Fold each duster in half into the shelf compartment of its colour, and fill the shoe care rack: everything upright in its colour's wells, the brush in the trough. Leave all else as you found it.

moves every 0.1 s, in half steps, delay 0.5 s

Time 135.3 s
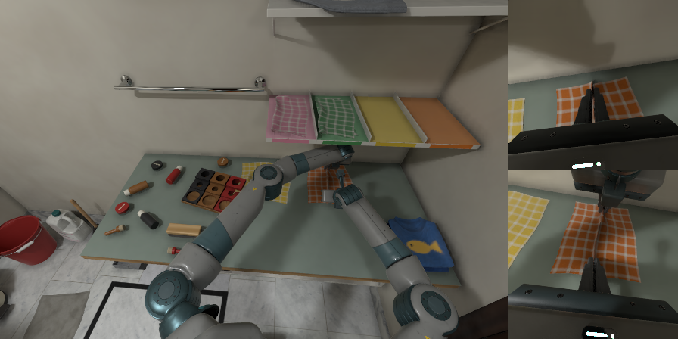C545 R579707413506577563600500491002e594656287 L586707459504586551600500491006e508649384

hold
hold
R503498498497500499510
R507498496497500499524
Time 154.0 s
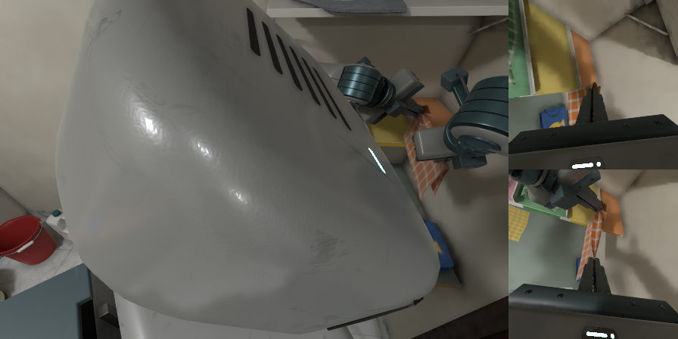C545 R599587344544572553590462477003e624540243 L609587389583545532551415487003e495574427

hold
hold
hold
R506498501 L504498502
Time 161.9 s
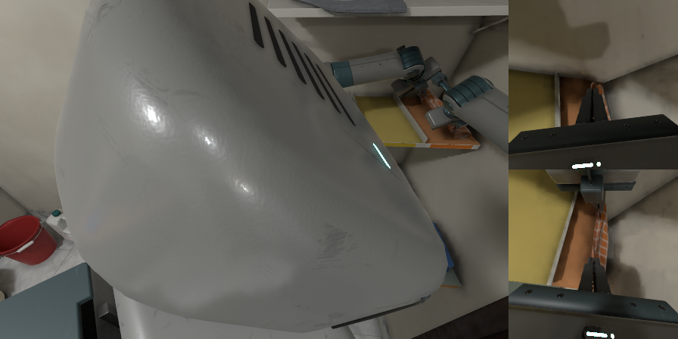C545 R651610409551564558581442493003e613567284 L655610456565561545570429493003e526577411

R486508497501500504500 L488508496
hold
R495500496 L495500496501500502500
hold
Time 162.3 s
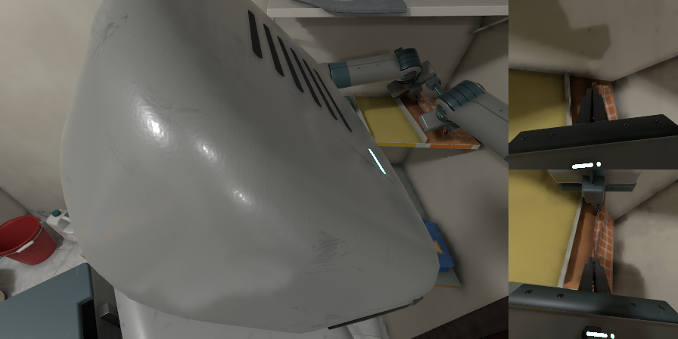C545 R647613409548565558583445492003e613568284 L651613456561564546575434493003e525577412

hold
hold
hold
R499494496500498500523 L498492497500500500519
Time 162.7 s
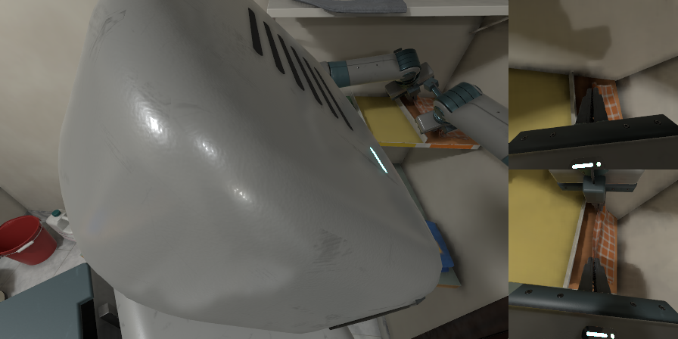C545 R646614410547566559584447492003e613569284 L650615456560566546576436493003e525577412

R498490497 L498490497
hold
hold
R498494497
R498494494 L498494497501500497500
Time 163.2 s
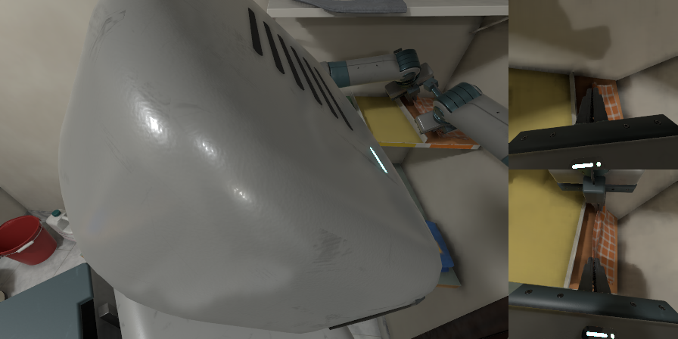C545 R645615409547566559584447492020e613569284 L649615456560566546576436492005e525577412

R495488492501500502500 L495488492
R488480486502500503500 L488480489501500494500
R482470483501500504500 L480472484500500493500
R478464478501500504500 L477468479500500493500
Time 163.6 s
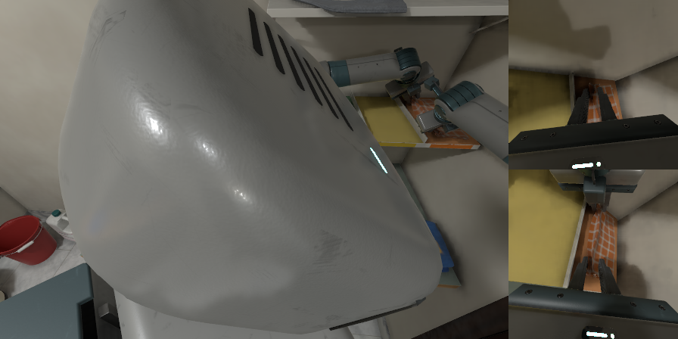C545 R645614410547566559584447493026e613568284 L649614456560566546576436492022e525576412

R475462476501500504500 L475466473499500491500
R477462469502500506500 L475466469499500491500
R477464462500500507500 L477466462498500489500
R478466455500500507500 L478468455498500489500
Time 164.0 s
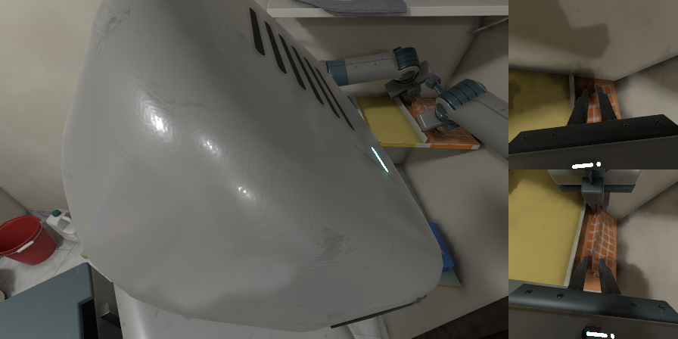C545 R644611408546566559585448492026e614567282 L648612456561564546575434492022e522576414

R479472449500500507500 L481472450500500488500e477498513
R480480448500500507500 L483480449499500491500
R487488463 L487486463500500493500
hold
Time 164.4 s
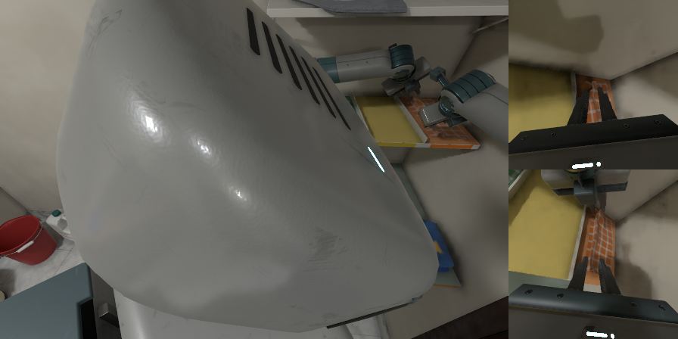C545 R640605404544568559587451492026e616563278 L644606451565561546571430493022e515576418

R497498492
hold
R498498497
hold
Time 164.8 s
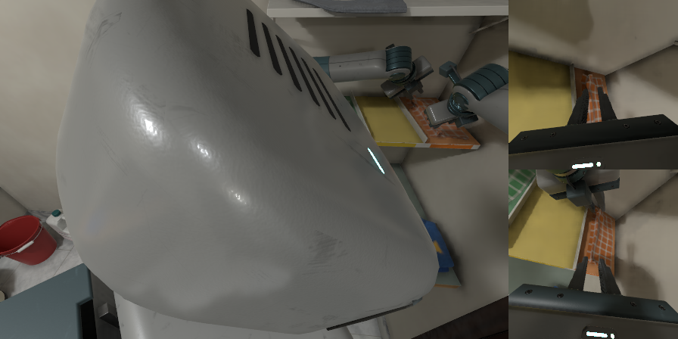C545 R637601396541569560588454492026e619561271 L641603443568557546567426493022e511575420

R496496491 L496496491
R491498482501500502500 L492496484
R481498472502500503504 L481496472498500501503
R471498459502500506500e513496470 L473494458499500503500
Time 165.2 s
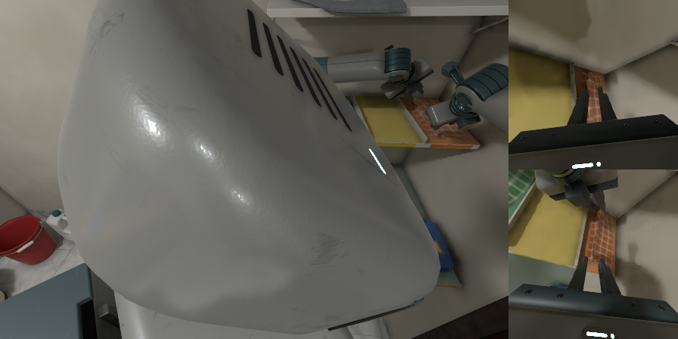C545 R637601396541569559589454492026e620561271 L641603443569557546566425493022e510576421

R461496444500500507500 L462494442499500503505
R453496433501500509500 L454494430
R448496424501500509500 L448496421499500503500e479494509
R446500421502500511500 L447496420
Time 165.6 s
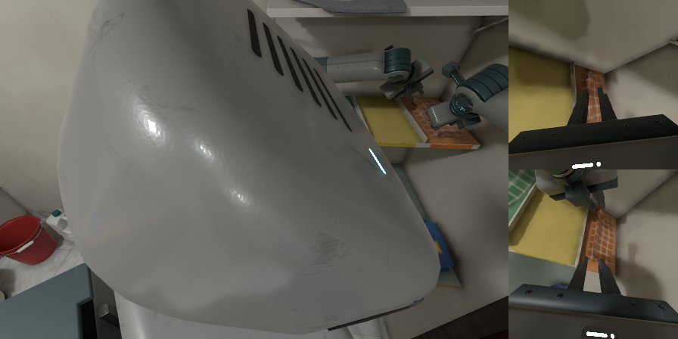C545 R635601394540569560589455492030e621561269 L640603441569557545566425493022e510576421

R446500421500500512505 L447496420501500504505
R447502423500500512500 L447496420
R445502424500500512500e515498450 L448494421
R443504425499500510500 L446496425499500503500
